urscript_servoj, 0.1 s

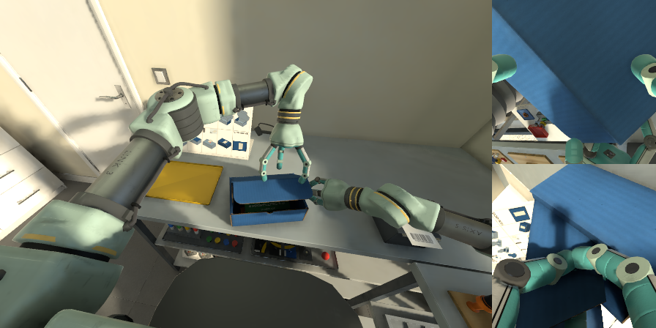R joints 67 60 -82 129 -146 44 84, 497 -123 962, 55 62 -56, -84 37 -40, 0, tips 0 -5 145, 7 1 145, -9 8 147. L joints 100 3 -90 68 -107 126 27, 470 -36 1052, -35 -2 -94, 93 8 -35, 104, tips 0 60 147, 52 -30 147, -52 -30 147. Torso joints 365. Base. Head 9 42. Camera 109 11 1407, 73 12 -67, 16 -99 0
servoj([1.1751, 1.0405, -1.4233, 2.2553, -2.5420, 0.7628, 1.4688]) # right
rq_move(254) # right
set_thumb([0.000, -0.005, 0.145]) # right
set_index([0.007, 0.001, 0.145]) # right
set_middle([-0.009, 0.008, 0.147]) # right
servoj([1.7407, 0.0608, -1.5714, 1.1804, -1.8624, 2.2072, 0.4718]) # left
rq_move(68) # left
set_thumb([0.000, 0.060, 0.147]) # left
set_index([0.052, -0.030, 0.147]) # left
set_middle([-0.052, -0.030, 0.147]) # left
set_torso([0.365])
set_base([0.000, 0.000, 0.0000])
set_head([0.1656, 0.7333])

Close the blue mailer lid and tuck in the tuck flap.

servoj([1.1745, 1.0411, -1.4252, 2.2508, -2.5300, 0.7505, 1.4634]) # right
rq_move(207) # right
set_thumb([0.000, 0.018, 0.129]) # right
set_index([-0.022, -0.012, 0.121]) # right
set_middle([0.020, -0.011, 0.121]) # right
servoj([1.6975, 0.1122, -1.4841, 1.3307, -1.8894, 2.1409, 0.7557]) # left
rq_move(56) # left
set_thumb([0.000, 0.064, 0.147]) # left
set_index([0.055, -0.031, 0.147]) # left
set_middle([-0.055, -0.032, 0.147]) # left
